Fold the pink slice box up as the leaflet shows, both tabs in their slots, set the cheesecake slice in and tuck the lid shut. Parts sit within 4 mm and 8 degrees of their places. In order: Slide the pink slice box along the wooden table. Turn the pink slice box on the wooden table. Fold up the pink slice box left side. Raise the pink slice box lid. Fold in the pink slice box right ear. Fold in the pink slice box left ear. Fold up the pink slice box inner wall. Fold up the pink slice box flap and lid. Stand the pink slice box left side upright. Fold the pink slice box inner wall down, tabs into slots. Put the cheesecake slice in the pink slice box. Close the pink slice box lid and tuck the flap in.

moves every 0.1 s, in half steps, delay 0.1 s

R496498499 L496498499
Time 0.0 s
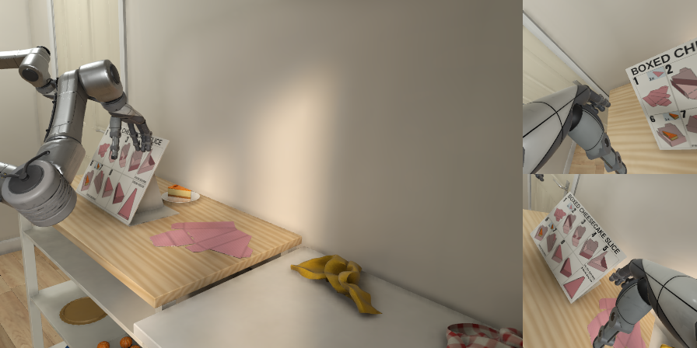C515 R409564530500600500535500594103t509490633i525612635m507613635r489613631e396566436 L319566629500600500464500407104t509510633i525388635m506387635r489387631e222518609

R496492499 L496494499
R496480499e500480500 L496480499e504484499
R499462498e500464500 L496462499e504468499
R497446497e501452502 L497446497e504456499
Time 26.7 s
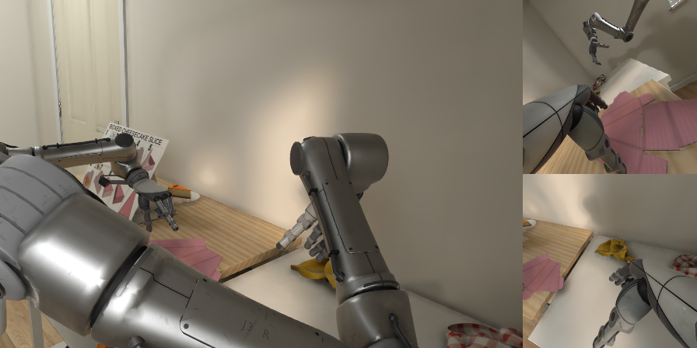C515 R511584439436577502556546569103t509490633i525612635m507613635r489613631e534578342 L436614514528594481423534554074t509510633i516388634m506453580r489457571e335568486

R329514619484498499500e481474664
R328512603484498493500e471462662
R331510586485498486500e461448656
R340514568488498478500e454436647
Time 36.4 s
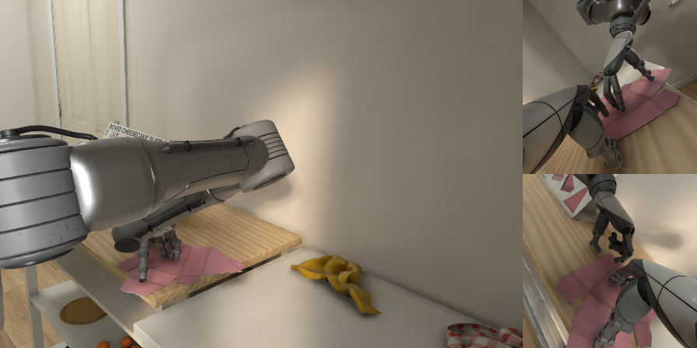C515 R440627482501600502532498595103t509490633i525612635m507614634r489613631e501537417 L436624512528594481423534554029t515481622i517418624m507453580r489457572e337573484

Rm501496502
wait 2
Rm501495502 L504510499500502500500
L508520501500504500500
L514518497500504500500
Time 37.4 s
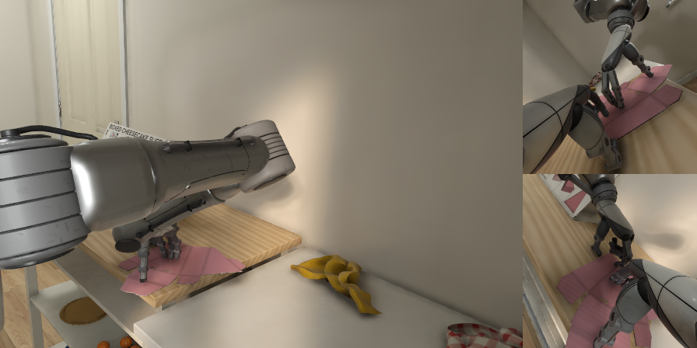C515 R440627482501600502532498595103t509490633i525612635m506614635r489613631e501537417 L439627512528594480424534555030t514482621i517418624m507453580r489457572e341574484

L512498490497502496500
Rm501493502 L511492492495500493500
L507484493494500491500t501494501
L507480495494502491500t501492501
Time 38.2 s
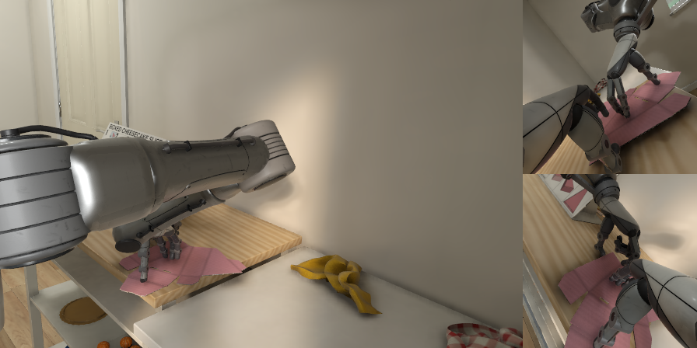C515 R440627483501600502532497595103t509490633i525612635m505613635r489613631e501537417 L441622511536590475427544553036t513487624i517418624m507453580r489457572e341575483

L518472485489502486500t503486498
Rm504494502 L521476482490500490500t503486498
Rm504495501 L523480482495500493500t502491499
Rm504495501 L521484484500500498500t499504500e509494504
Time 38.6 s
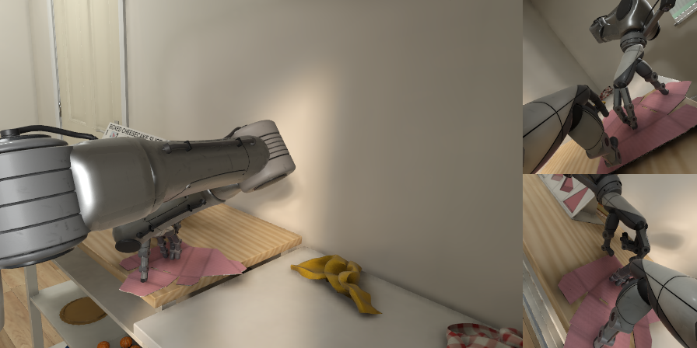C515 R441627482501600502532497595103t509491633i525612635m506612635r489613631e501537417 L445617508542586469431552550022t516474621i517418624m507453580r489457572e342577483

L523488483502500502500t499507501
L527492481506500509500t499507501
L528496476508500513500
Rt500501500 L525498479510500512500
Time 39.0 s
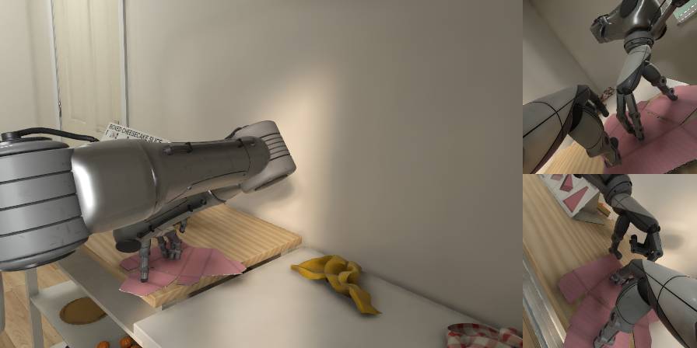C515 R441627483501600502532498595103t509491633i525612635m506612635r489613631e501537417 L450615504538588472429547552029t515480622i517418624m507453580r489457572e344574484

L514500485508500511500
Rm504496502 L501496496505500507500
L494490501505500507500
L485482509506500509500
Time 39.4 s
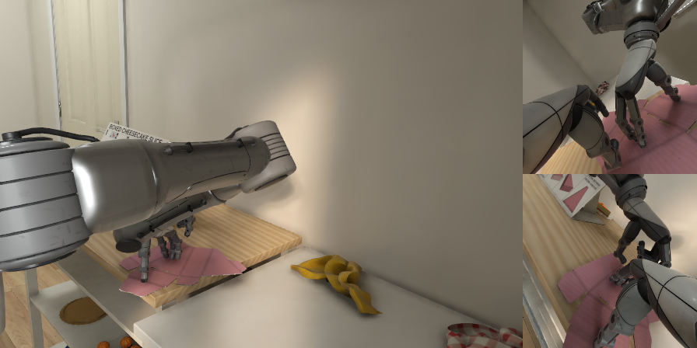C515 R441627482501600502532498595103t509490633i525612635m506612635r489613631e501537417 L451615503533591476426541554029t515481622i517418624m507453580r489457572e344572485

L484478515508498511500
Rt500501500 L496484525509486517500
L515492536511468524500
Rm504496502 L535498546512448532500e519450517
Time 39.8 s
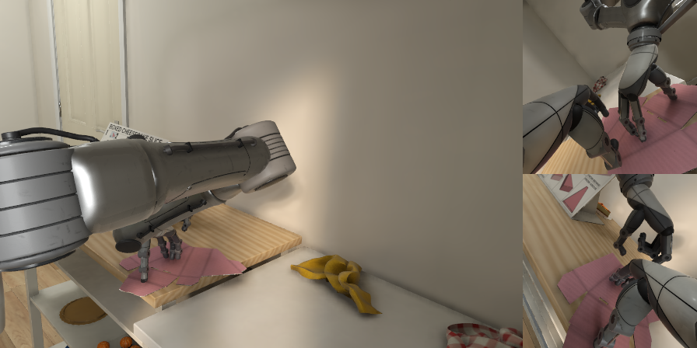C515 R441627482501600502532497595103t509490633i525612635m506612635r489613631e501537417 L450612507524596483419530551029t514481622i517418624m507453580r489457572e343566488

L544502553515432536500
Rt500502501m504497502 L547502544513426536500
L545502526510428535500
Rt500503500 L546508506506434533500
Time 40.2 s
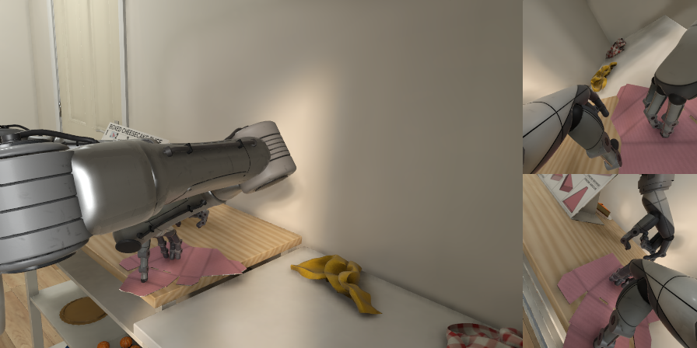C515 R441626482501600502532497595103t509491633i525612635m507612636r489613631e501537417 L458613518500600497400500504029t514481622i517418624m507453580r489457572e351555491

L549518491502438534500
Rm504497501 L556526486496440535500
L562532483492442534500
Rt500502501 L554530486491450528500
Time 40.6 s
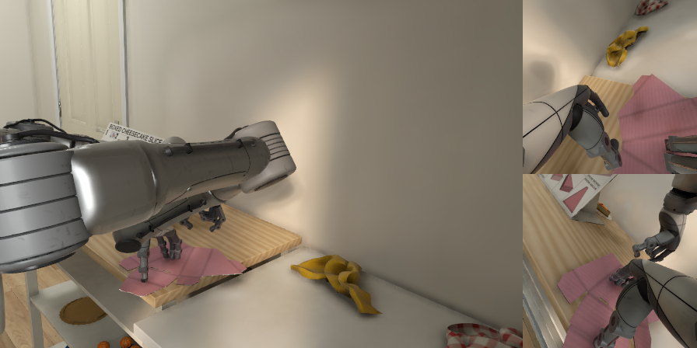C515 R441626482501600502532497595103t509492633i525612635m507612636r489613631e501537417 L468617516478597489410475463029t514481622i517418624m507453580r489457572e371553488

L541524488493462520500
Rm503498501 L521512494496480511500
hold
hold
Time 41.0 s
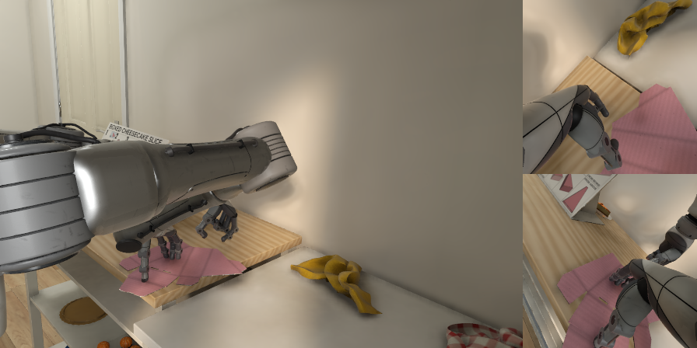C515 R441626482501600502532498595103t509492633i525612635m507612635r489613631e501537417 L473621514471594480421465450029t514481622i517418624m507453580r489457572e383554483

Rt500502500
L500500498
Rm503498501
hold
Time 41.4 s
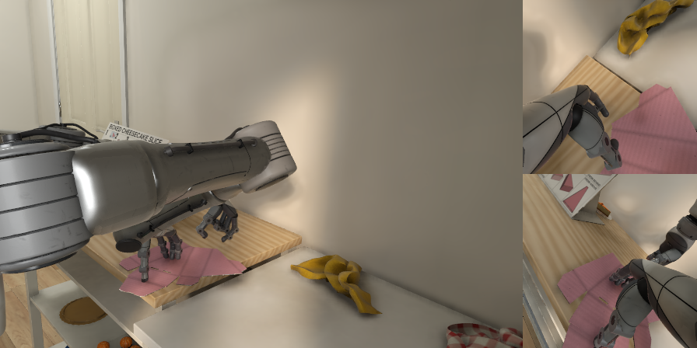C515 R441627482501600502532498595103t509492633i525612635m507613635r489613631e501537417 L473621514471594481421466450029t514481622i517418624m507453580r489457572e384554483

L498500500
hold
L498500498500498500500
L498500498
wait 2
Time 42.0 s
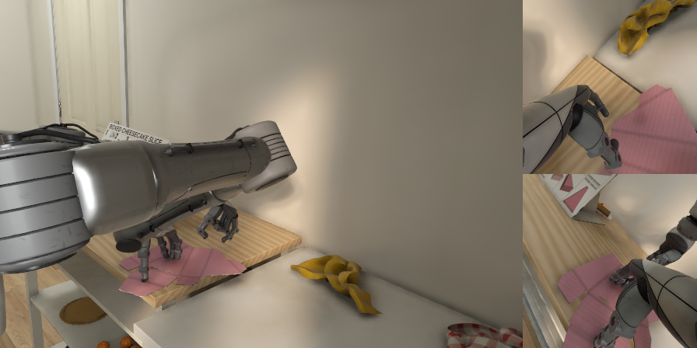C515 R441627482501600502532498595103t509492633i525612635m506613635r489613631e501537417 L473621514471594481421466449029t514481622i517418624m507453580r489457572e383554483

hold
hold
hold
Rm502498501
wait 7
Rm503498502
hold
hold
R495500497 L484494503505514493500
R495490497e498484502 L467486508507532484500
R498488498494500501500t500499500m502498501 L446478514510550476500
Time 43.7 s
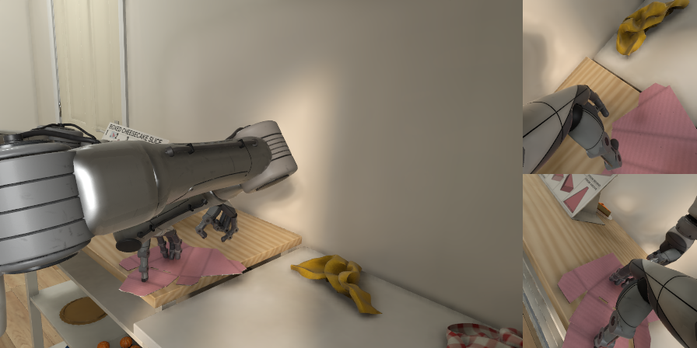C515 R441626482500600500531500595101t509494633i525612635m509611637r489613631e501536417 L470620516475596488412473460029t514481622i517418624m507453580r489457572e377554486

R497490496496504501500t499497500m500499500 L432474515511560470500
R499494494496506501500t499496500m498501499 L429478511508564466500
R503498493496506503500 L432484508502564465500
R505504495m498502499 L433494500495568462500
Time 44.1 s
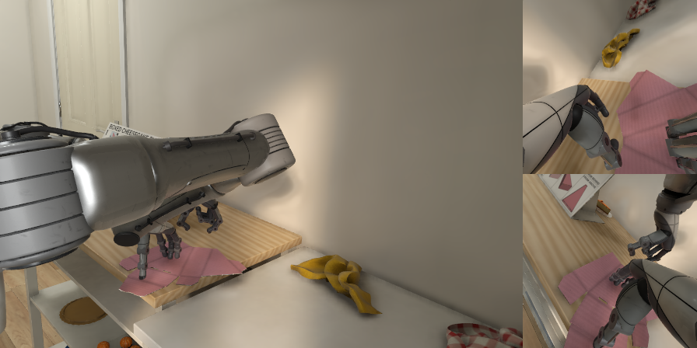C515 R440625481499600498535502594103t509490633i525612635m507612636r489613631e501534417 L457616519496600500400496503029t514481622i517418624m507453580r489457572e354556490

R505512495m499501499 L429500491488570459500
R502516498 L429504478484572458500
R501518496 L432502472482572459500
R501518496 L444506472484560466500
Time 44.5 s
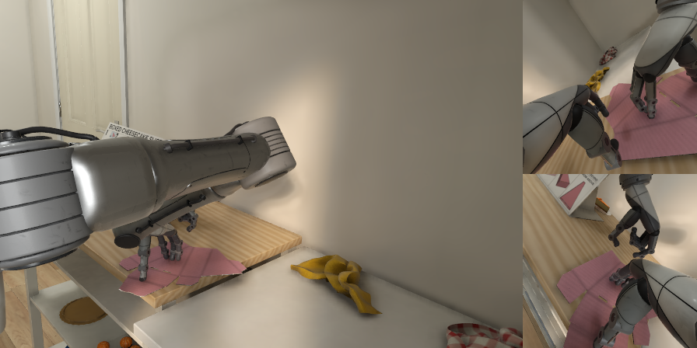C515 R441626482500600499535501594103t509490633i525612635m506612634r489613631e501536417 L445616515519598489413522544029t514481622i517418624m507453580r489457572e341564488

L460510479487542476500
Rm500500502 L476522490492522487500
L484530501
L492536503
